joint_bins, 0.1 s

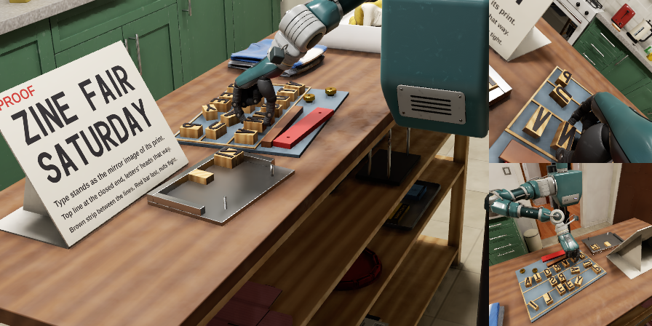R joints 95 62 -113 127 43 -59 74, 482 -158 40, 0 0 -100, 99 13 0, 23, tips 15 20 124, 15 72 125, 7 44 64, -10 42 57, -22 41 51. Torso joints 681. Base. Camera -291 1236 664, 45 -79 -41, -88 -48 -5

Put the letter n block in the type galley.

133 128 128 130 132 126 127 21 128 128 128 128 128 128 128 129 128 128 129 127 128 128 128 128 128 128 128
